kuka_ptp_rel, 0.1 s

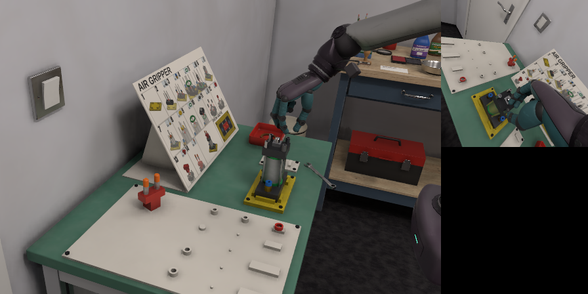R joints -8 6 -33 112 45 49 -80, 468 -63 175, -1 0 -100, 87 50 -1, 14, tips 15 32 124, 24 61 126, 7 62 125, -10 40 66, -21 39 59. Torso joints 633. Base. Camera 344 881 588, 27 -85 -46, -94 -33 6

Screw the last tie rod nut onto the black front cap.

PTP_REL {A1 2.22, A2 3.40, A3 1.16, A4 -4.08, A5 -0.39, A6 7.70, A7 -8.02}
GRIP(14.6)
